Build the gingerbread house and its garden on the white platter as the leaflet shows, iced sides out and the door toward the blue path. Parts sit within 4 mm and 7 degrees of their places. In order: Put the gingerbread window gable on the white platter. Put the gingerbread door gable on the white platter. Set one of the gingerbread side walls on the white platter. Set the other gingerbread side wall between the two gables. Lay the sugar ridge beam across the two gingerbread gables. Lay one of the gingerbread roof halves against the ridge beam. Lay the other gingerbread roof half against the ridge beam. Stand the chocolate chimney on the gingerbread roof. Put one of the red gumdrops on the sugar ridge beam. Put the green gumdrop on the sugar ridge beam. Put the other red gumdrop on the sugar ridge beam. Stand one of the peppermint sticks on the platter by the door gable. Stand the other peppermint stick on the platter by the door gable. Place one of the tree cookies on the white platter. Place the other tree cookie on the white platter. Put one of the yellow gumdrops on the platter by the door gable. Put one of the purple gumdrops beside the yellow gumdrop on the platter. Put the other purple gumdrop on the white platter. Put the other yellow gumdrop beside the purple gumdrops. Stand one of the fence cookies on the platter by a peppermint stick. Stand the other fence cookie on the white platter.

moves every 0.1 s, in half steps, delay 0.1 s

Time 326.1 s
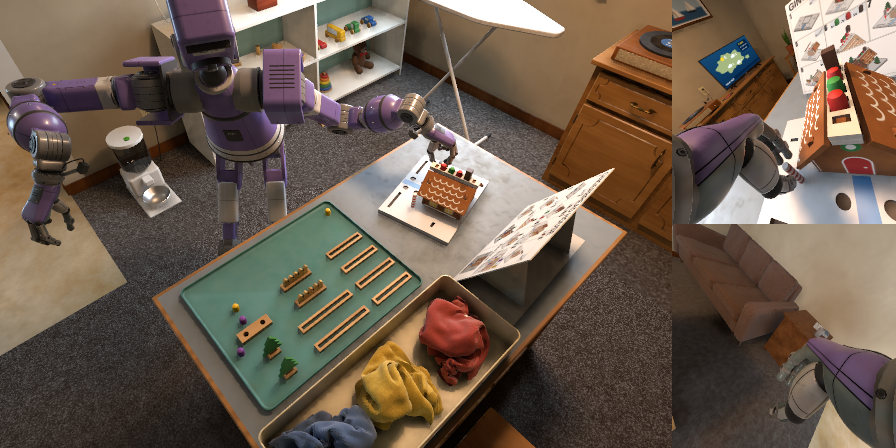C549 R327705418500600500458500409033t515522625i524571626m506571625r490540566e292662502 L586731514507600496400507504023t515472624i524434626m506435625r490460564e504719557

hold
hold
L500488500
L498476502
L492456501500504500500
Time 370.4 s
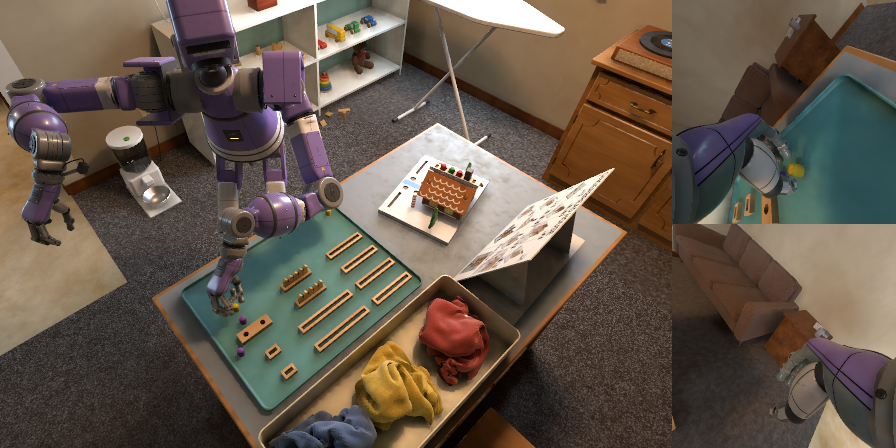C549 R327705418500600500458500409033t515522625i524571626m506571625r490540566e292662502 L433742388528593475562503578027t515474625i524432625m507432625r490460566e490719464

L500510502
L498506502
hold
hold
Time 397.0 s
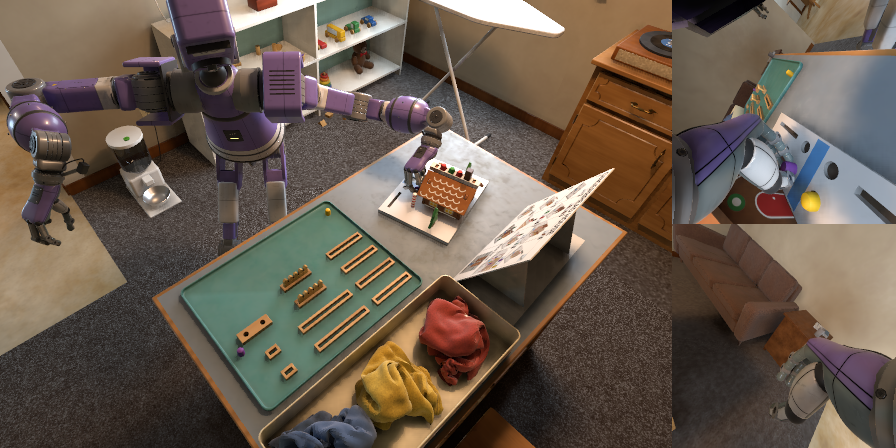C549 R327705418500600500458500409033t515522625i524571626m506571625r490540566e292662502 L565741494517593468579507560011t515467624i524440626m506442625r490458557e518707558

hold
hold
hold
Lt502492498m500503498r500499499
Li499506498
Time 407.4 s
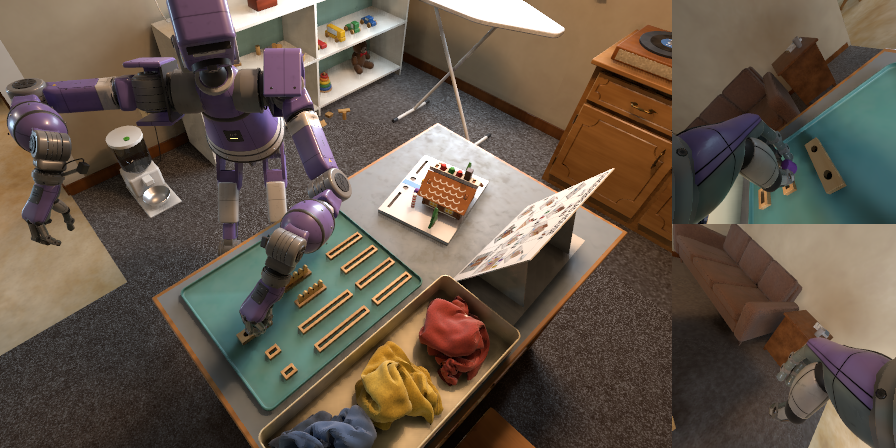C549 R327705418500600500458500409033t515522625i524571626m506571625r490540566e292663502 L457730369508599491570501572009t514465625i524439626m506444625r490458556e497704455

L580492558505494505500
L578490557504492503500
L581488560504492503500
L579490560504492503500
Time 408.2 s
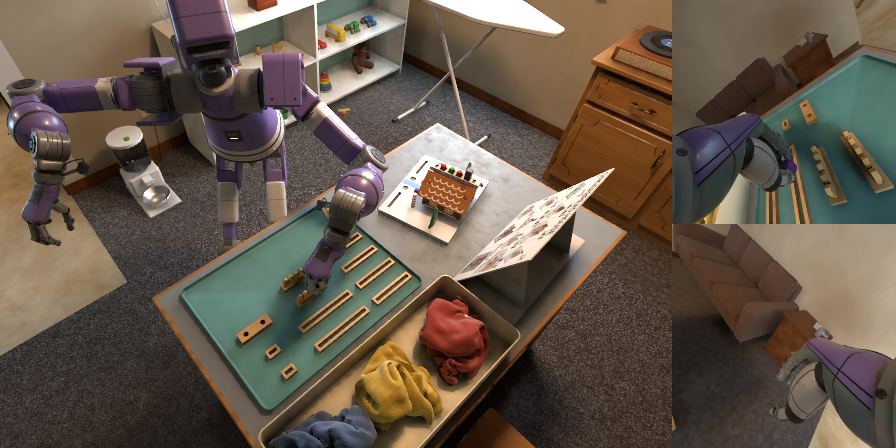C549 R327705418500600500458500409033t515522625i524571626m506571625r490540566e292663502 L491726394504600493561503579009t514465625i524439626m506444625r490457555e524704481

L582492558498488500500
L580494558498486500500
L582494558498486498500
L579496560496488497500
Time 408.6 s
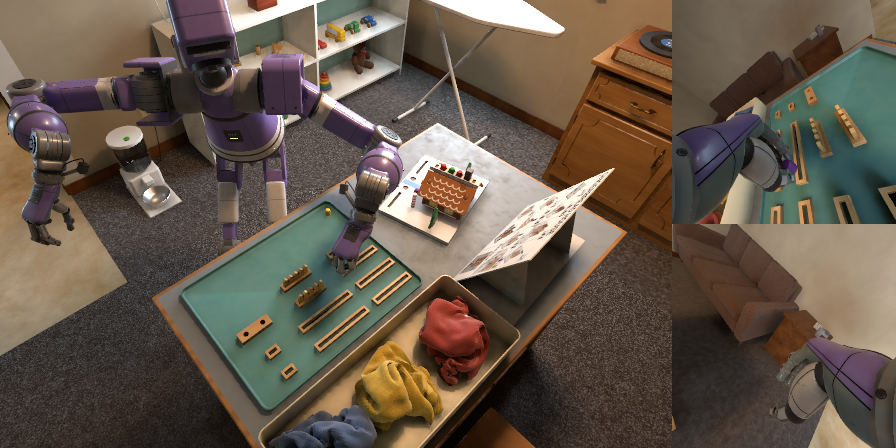C549 R327705418500600500458500409033t515522625i524571626m506571625r490540566e292663502 L506724405505600492555504583009t514465625i524439626m506444625r490457555e534699499

L573496563496488497500
L568498570498488498500
L563500575498488498500i499509497m500503499
L555502584498486498500
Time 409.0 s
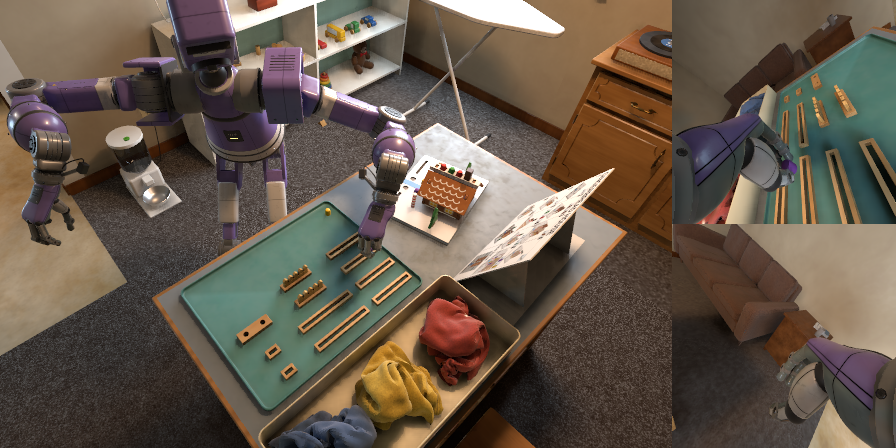C549 R327705418500600500458500409033t515522625i524571626m506571625r490540566e292663502 L524723420507599489546507589008t514465625i524439626m506444625r490457555e538696516

L546504591498486498500
L536508593499486496500
L525510595499488496500
L517510596499488496500
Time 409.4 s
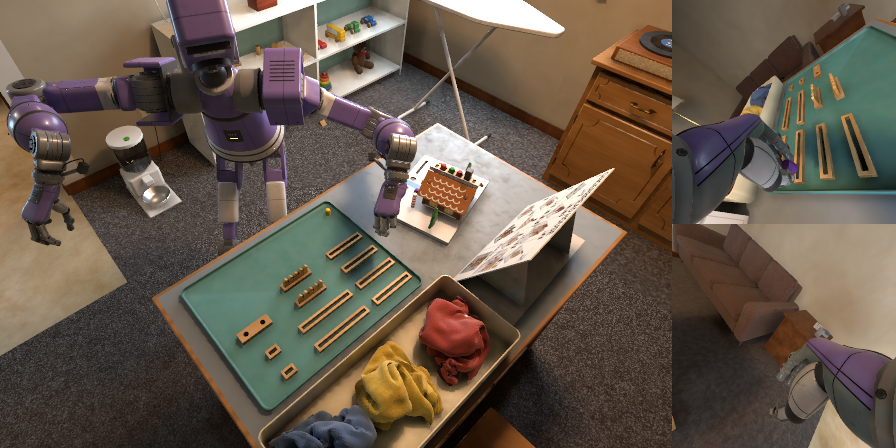C549 R327705418500600500458500409033t515522625i524571626m506571625r490540566e292663502 L534723438510599487537509592008t514465625i525440626m506444625r490457555e530706532

L516512598499488496500
L516512598497488495500
L515512596496488497500
L515512596498488498500
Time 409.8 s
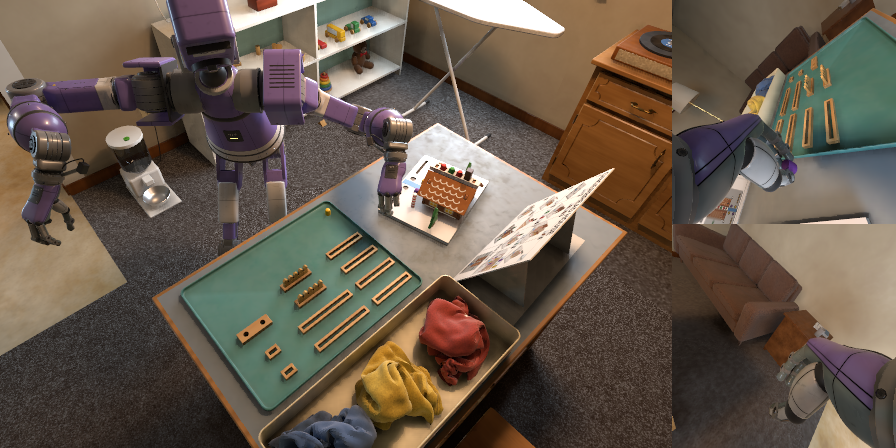C549 R327705418500600500458500409033t515522625i524571626m506571625r490540566e292662502 L538725459515598485529511595008t514465625i525440626m506444625r490457555e518714549

L516512598499488496500
L519512596498490498500
L523512595498492498500e438506543
L532512590500494498500
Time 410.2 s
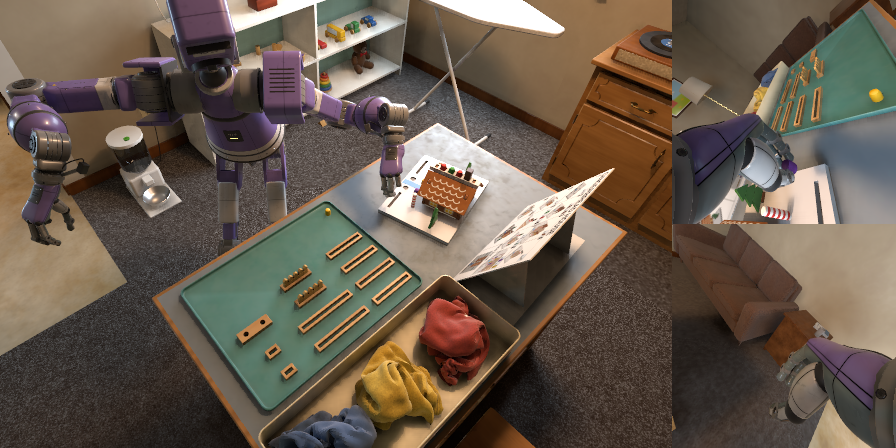C549 R327705418500600500458500409033t515522625i524571626m506571625r490540566e292662502 L542727479519597483522512597008t514465625i525440626m506444625r490457555e503717562

L542512590500496500500
L549514585500498500500
L554514580
L555518574
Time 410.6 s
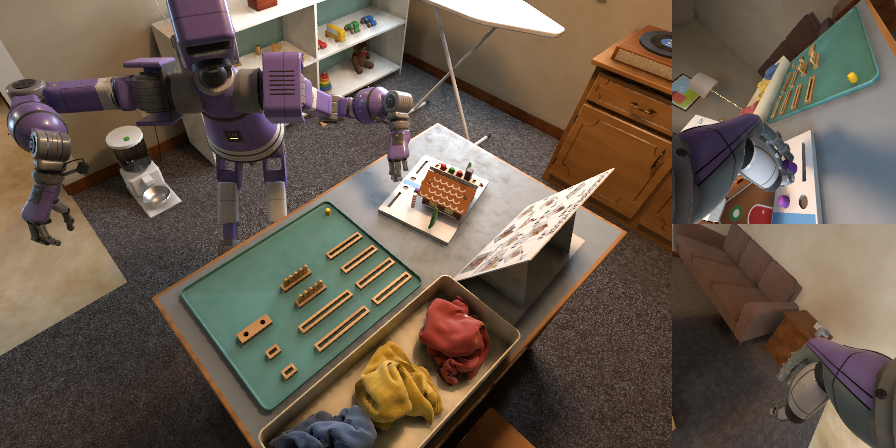C549 R327705418500600500458500409033t515522625i524571626m506571625r490540566e292663502 L549729496520596483519513597008t514465625i525440626m506444625r490457555e495716569

L551522563
L542528541t503489497m500502499
L530534515
L518532499
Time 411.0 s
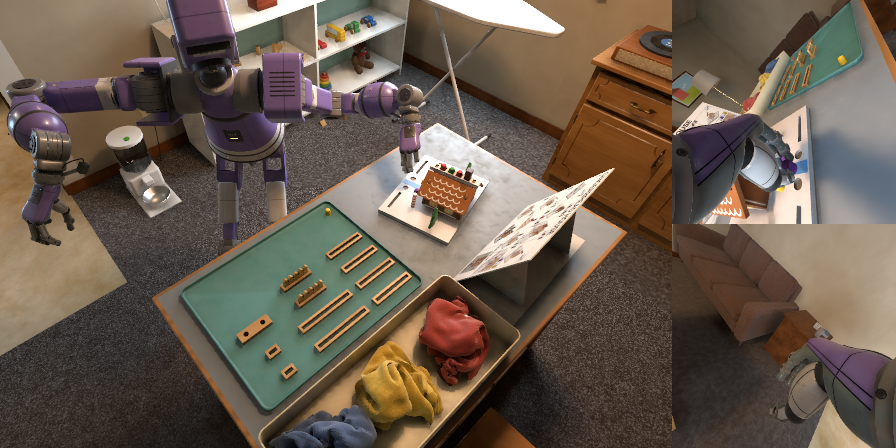C549 R327705418500600500458500409033t515522625i524571626m506571625r490540566e292663502 L561734511520596483519513597008t514465625i525440626m507444625r490457555e496713570

L513524496
L507512495
hold
hold
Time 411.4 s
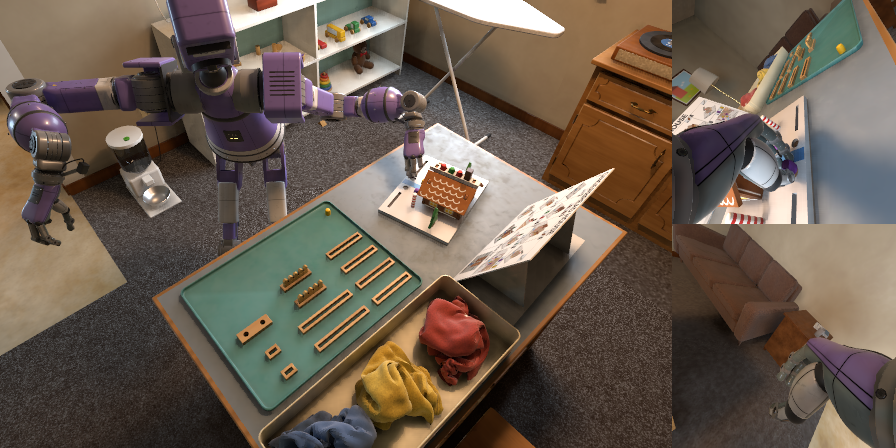C549 R327705418500600500458500409033t515522625i524571626m506571625r490540566e292663502 L564739511520597483519513597008t515465625i525440626m507444625r490457555e497714568

L500500500
hold
hold
L504500501500500502500
L510500500497502506500
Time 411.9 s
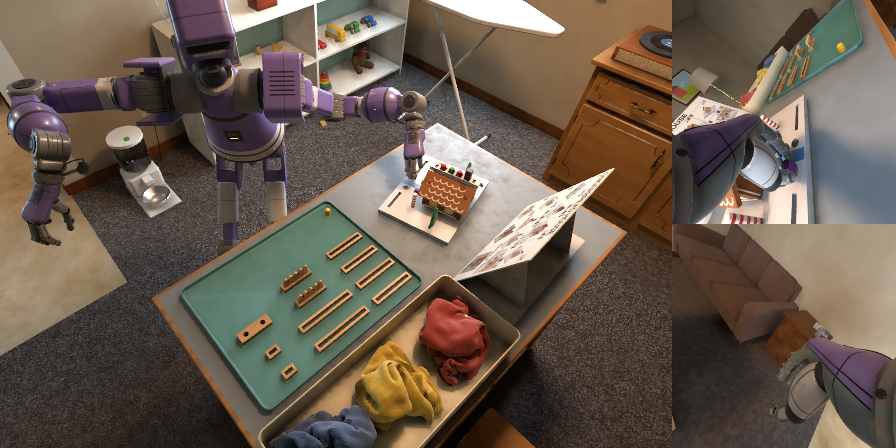C549 R327705418500600500458500409033t515522625i524571626m506571625r490540566e292663502 L564739511520597483519513597008t515465625i525440626m507444625r490457555e497714568

L512502498497502508500
L508504499
hold
L500502500
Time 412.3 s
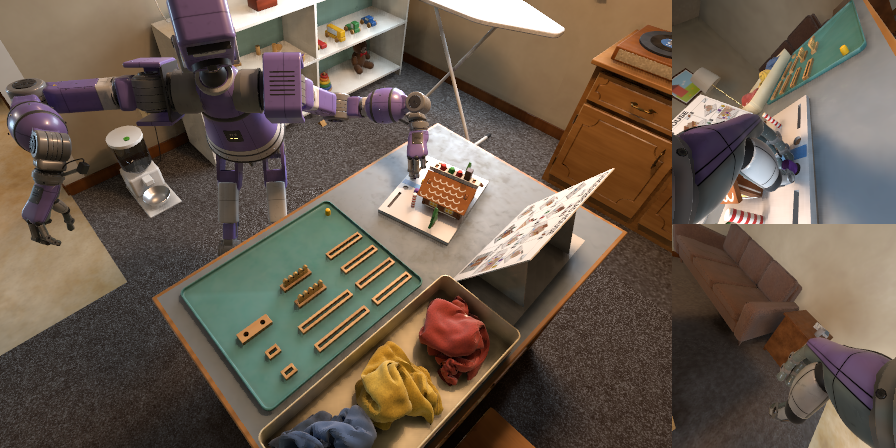C549 R327705418500600500458500409033t515522625i524571626m506571625r490540566e292663502 L566739510516597482519515597008t515465625i525440626m507444625r490457555e500714567

L500504500
L500506500
L500506502
hold
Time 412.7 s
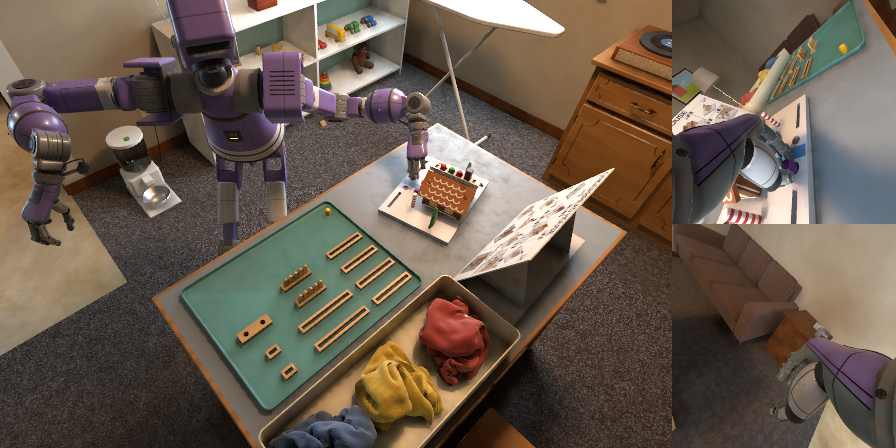C549 R327705418500600500458500409033t515522625i524571626m506571625r490540566e292663502 L566740510516597482519515597008t515465625i525440626m507444625r490457555e500714567

L500502502
L499502504500500502500
L500502502502500502500
L500502500507500505500
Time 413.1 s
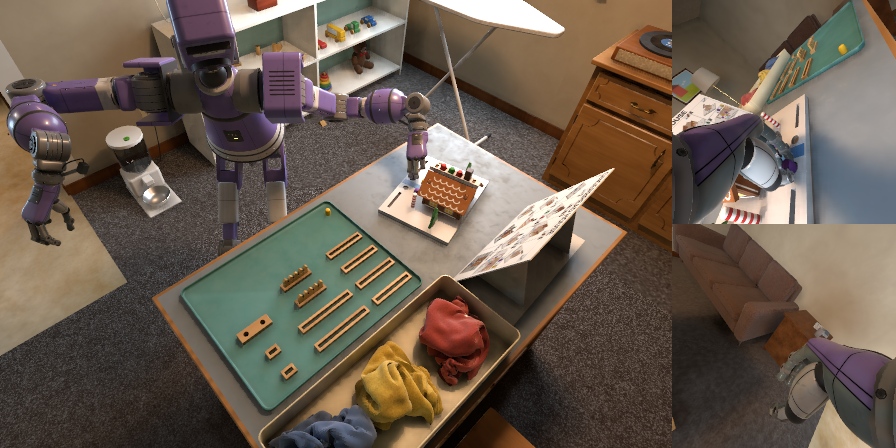C549 R327705418500600500458500409033t515522625i524571626m506571625r490540566e292663502 L565741511516597481519515597008t515464625i525439626m507444625r490457555e500714567

L500502500511500508500
L502504498511500508500
L500500500498500498500
hold
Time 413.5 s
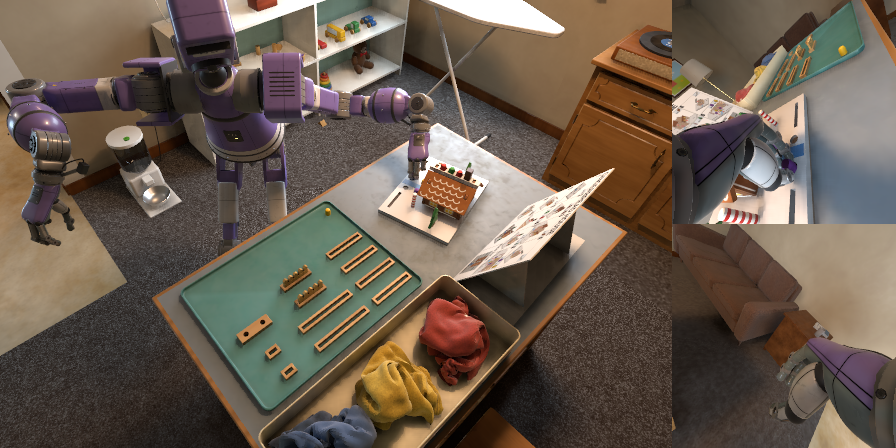C549 R327705418500600500458500409033t515522625i524571626m506571625r490540566e292663502 L565741510512599488519510598008t514464624i525439626m507443625r490457555e503712567

hold
hold
hold
hold
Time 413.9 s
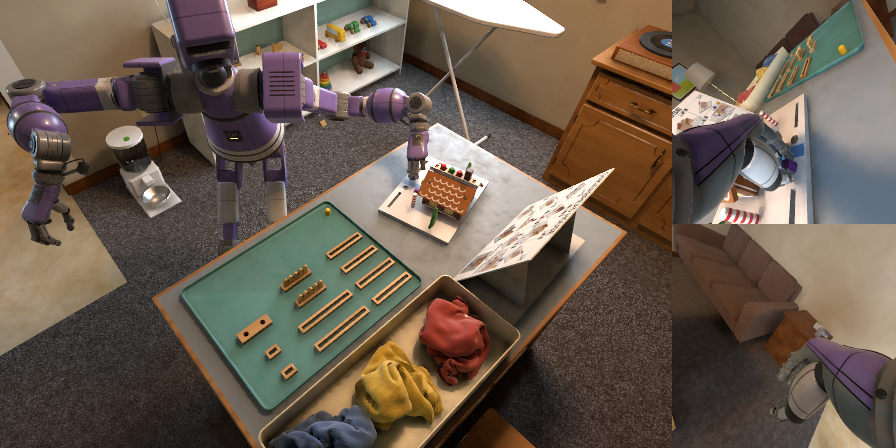C549 R327705418500600500458500409033t515522625i524571626m506571625r490540566e292663502 L565741511514598485519512597008t515464625i525439626m507443625r490457555e501713567

L500500500500500502500
hold
L500500498497500504500
hold
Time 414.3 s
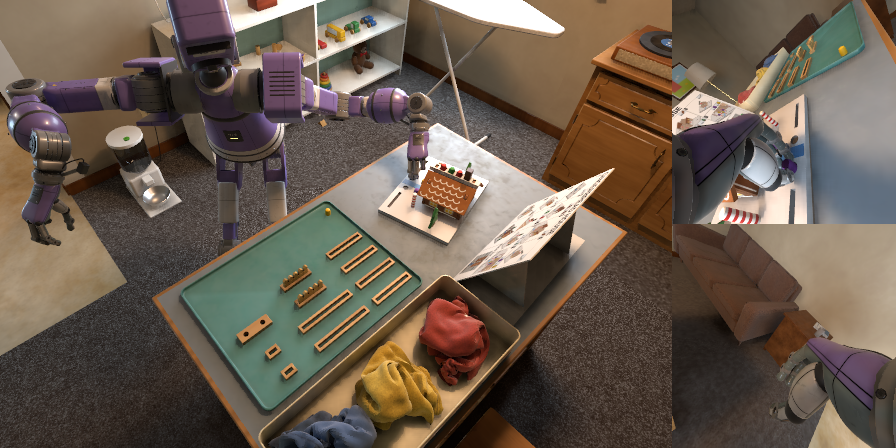C549 R327705418500600500458500409033t515522625i524571626m506571625r490540566e292663502 L565741511513598485519513597008t515464625i525439626m507443625r490457555e501713567

L500500500500500502500
L500502500t504490497i497510497m500502500
L500502500504500503500
L500502498505500505500
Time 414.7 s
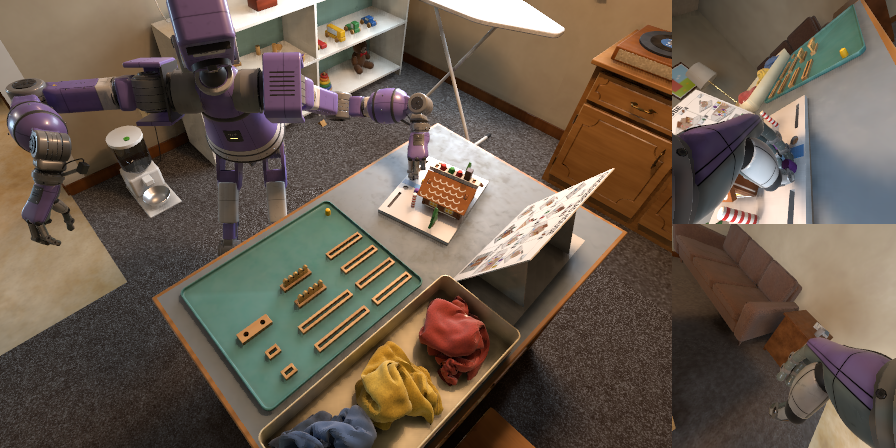C549 R327705418500600500458500409033t515522625i524571626m506571625r490540566e292663502 L565741511511598484518514597008t515464625i524439626m507444625r490457555e502713567

L500502498509500506500
L502502498509500508500
L503502496509500508500
L503502496509500508500
